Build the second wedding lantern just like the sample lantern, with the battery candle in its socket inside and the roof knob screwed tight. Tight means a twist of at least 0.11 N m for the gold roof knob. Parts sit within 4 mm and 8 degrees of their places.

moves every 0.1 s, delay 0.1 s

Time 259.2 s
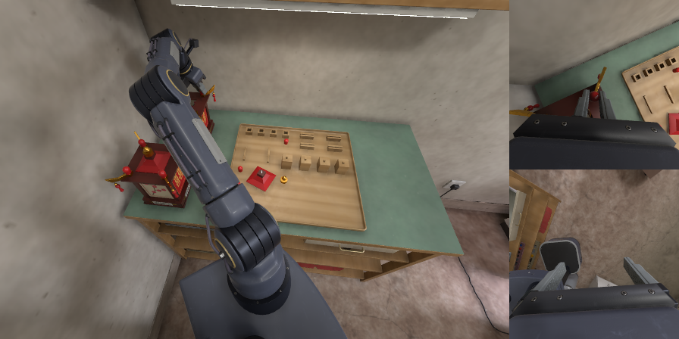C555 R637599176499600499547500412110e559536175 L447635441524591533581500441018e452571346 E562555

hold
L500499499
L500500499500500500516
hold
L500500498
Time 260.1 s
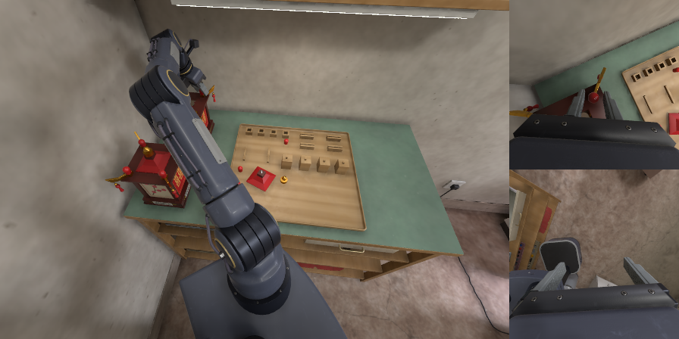C555 R637599176499600499547500412110e559536175 L447635441524592533581500441034e452572347 E562555

hold
L499491498
L499483496
L501477492500499500500
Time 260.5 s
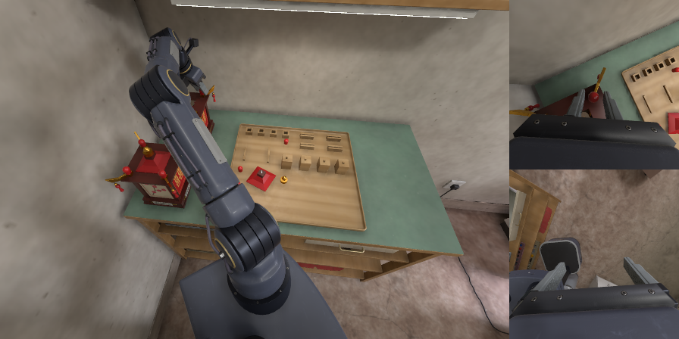C555 R637599176499600499547500412110e559536175 L447632441524592532581500441034e452570346 E562555

L507476488500498500500
L525482483500497500500
L542490479500497499500
L549498479500496499500
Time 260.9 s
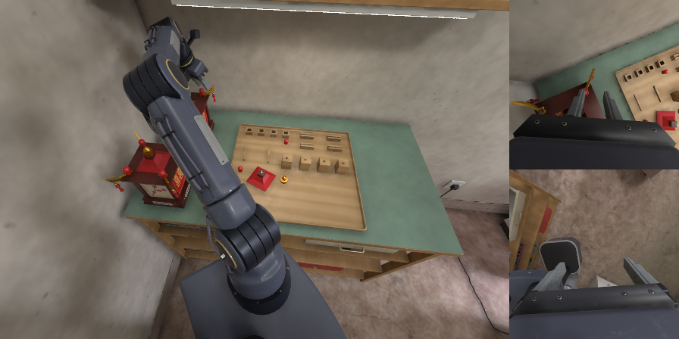C555 R637599176499600499547500412110e559536175 L453626436523592533583500444034e455563341 E562555

L544501482500495500500
L543506484500495500500e516480486
L542511484500495500500
L541515485500494500500
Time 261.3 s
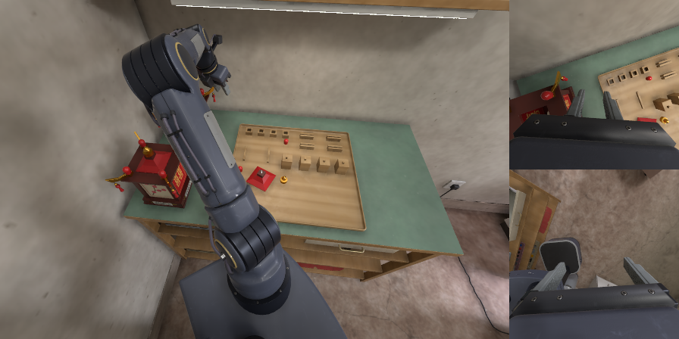C555 R637599176499600499547500412110e559536175 L472628429521591535586500449034e463552334 E562555

L541517486500494500500
L541519486500494500500
L541521485500495500500
L540522486500495500500
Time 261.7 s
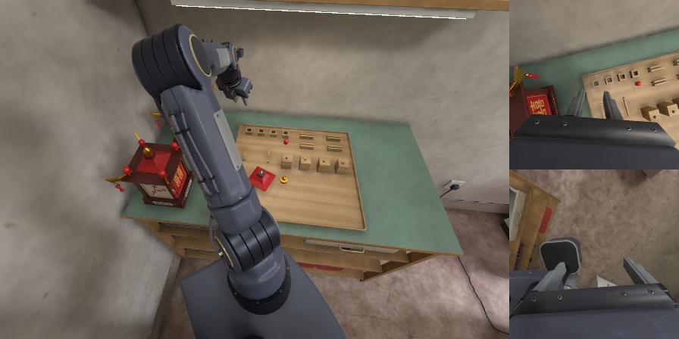C555 R637599176499600499547500412110e559536175 L489636423517591537590500457034e469548332 E562555

L539523486500494499500
L538523486500494499500
L538523486500495500500
L540522486500496500500
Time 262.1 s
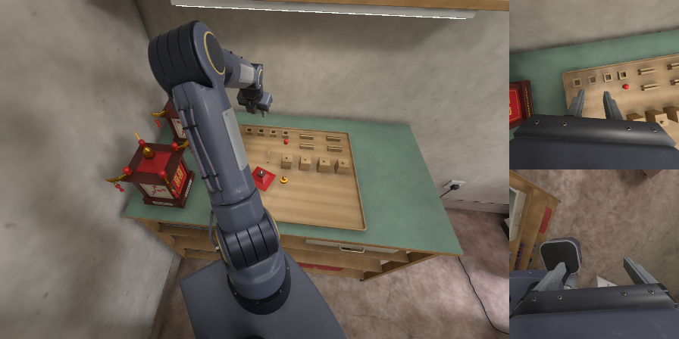C555 R637599176499600499547500412110e559536175 L505645418515591538593500465034e474547334 E562555

L542522485
L542523484500498500500
L542525483
L536527486e521510517
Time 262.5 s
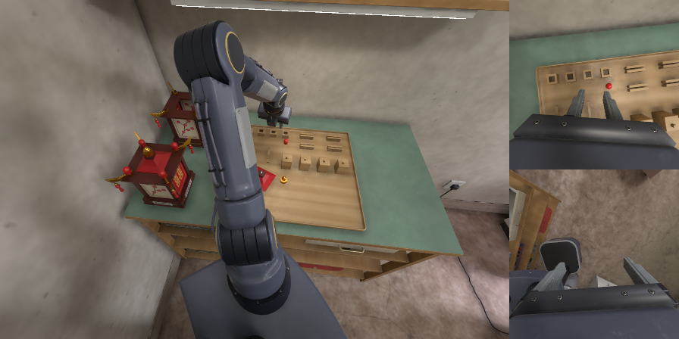C555 R637599176499600499547500412110e559536175 L522655412513591538595500468034e482549340 E562555

L526528491500499499500e519513518
L516534500e519518522
L509536509500499500500e518522524
L504533512
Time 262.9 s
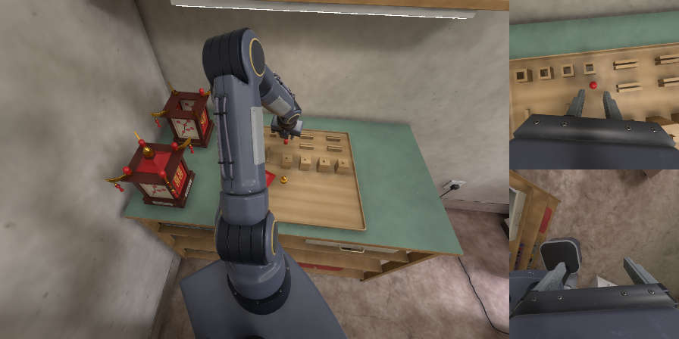C554 R637599176499600500547500412110e559536175 L533670411513591538595500469034e492557350 E562555

L502525511
L501517508
L501512505
L500507504
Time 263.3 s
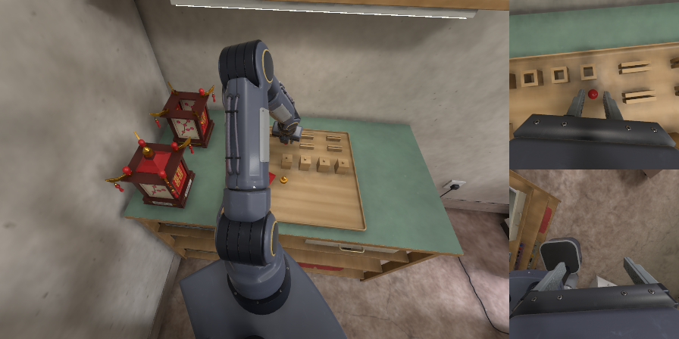C555 R637599176499600500547500412110e559536175 L534678414513591538595500469034e495562355 E562555

L500504502
L500502501
hold
hold
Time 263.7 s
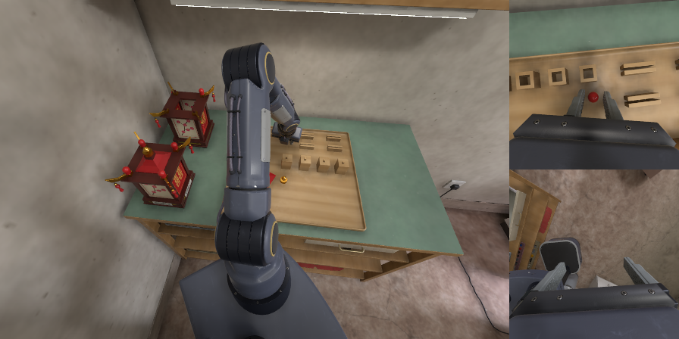C555 R637599176499600499547500412110e559536175 L534680415513591538595500469034e496564356 E562555

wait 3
L499499500
hold
hold
L499499499
hold
hold
L499499499
L498499499500500500466
hold
L499500499
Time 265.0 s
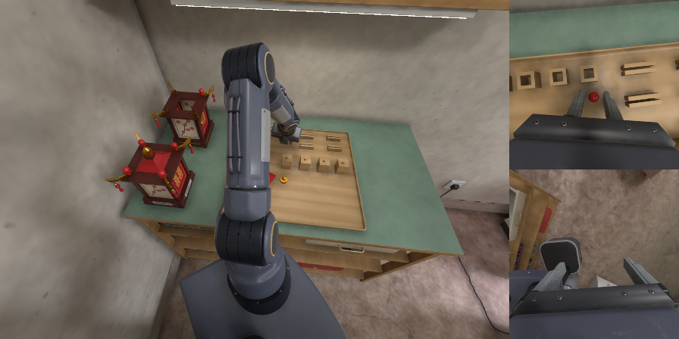C555 R637599176499600499547500412110e559536175 L534680415513591538595500469034e496564356 E562555

hold
hold
hold
hold
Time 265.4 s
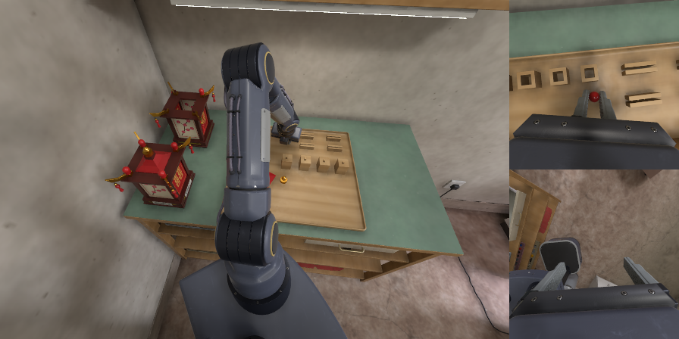C555 R637599176499600499547500412110e559536175 L533680415513591538595500469019e496564356 E562555

hold
L499486499
L497472499
L488459499500498500500
L478453499500497500500
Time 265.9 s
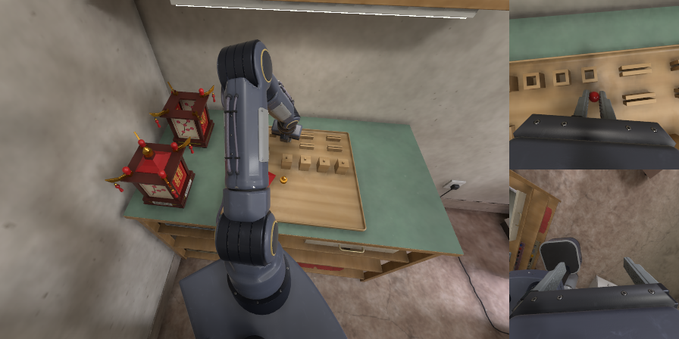C555 R637599176499600499547500412110e559536175 L533675415513591539595500469018e494561354 E562555

L470454500500495500500
L466460502499494500500
L461464504499492500500
L458467506500490500500
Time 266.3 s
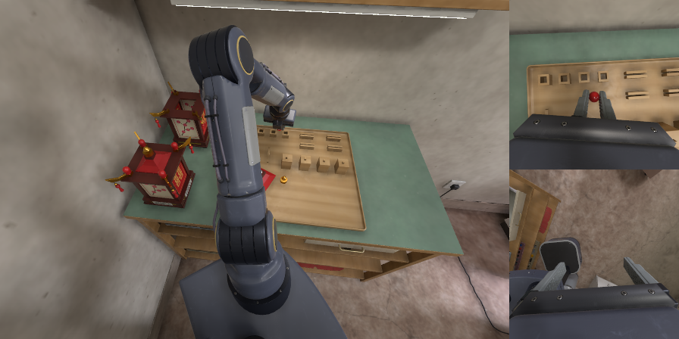C554 R637599176499600499547500412110e559536175 L522657416510591539597500475018e484552344 E562555

L455469506500489500500
L451469507500489500500
L449472507500490500500
L447474507500490500500
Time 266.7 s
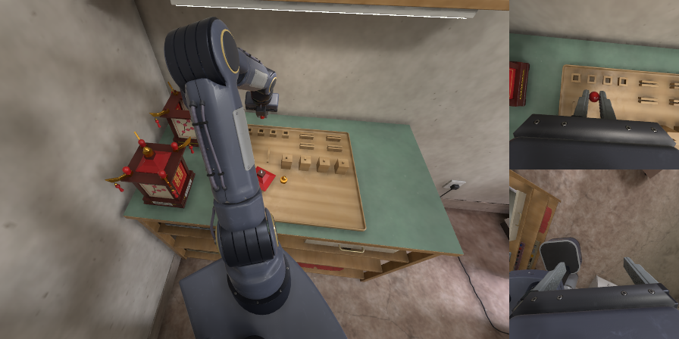C555 R637599176499600499547500412110e559536175 L504644418504592540599500490018e480546334 E562555

L445477508500490500500
L446481508501490500500e491498494
L446486509500489500500e491501498
L447489509500489500500e492504502
